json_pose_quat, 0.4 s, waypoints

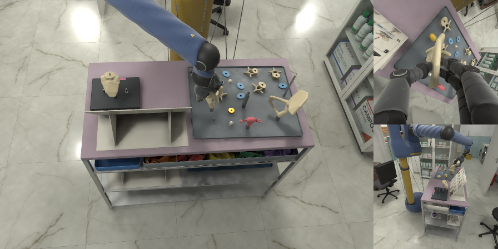R 550 -557 1105, -18 44 -88, -1 90 44, 7, tips 0 -16 176, 15 14 178, -15 14 178. Base. Camera 1034 -1203 2159, -34 38 -86, 66 75 6
{"arm": {"position": [0.550, -0.557, 1.105], "rotation": [0.086, 0.023, -0.970, -0.227], "gripper": 0.007, "thumb": [0.000, -0.016, 0.176], "index": [0.015, 0.014, 0.178], "middle": [-0.015, 0.014, 0.178]}, "base": [0.000, 0.000, 0.000]}

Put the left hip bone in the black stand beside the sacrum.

{"arm": {"position": [0.399, -0.583, 1.139], "rotation": [0.061, 0.029, -0.965, -0.255], "gripper": 0.000, "thumb": [0.000, 0.004, 0.167], "index": [0.015, -0.002, 0.171], "middle": [-0.015, -0.001, 0.171]}, "base": [0.000, 0.000, 0.001]}
